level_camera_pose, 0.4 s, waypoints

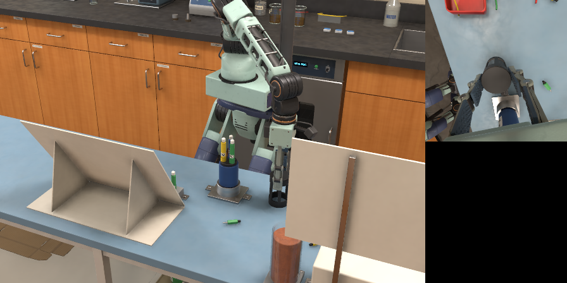R 189 803 1270, 0 100 0, -29 0 -96, 56. Camera 1691, 0 48 88, 100 1 0
R547701568500600500471500404056

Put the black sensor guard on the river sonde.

R547699568500600500471500404046
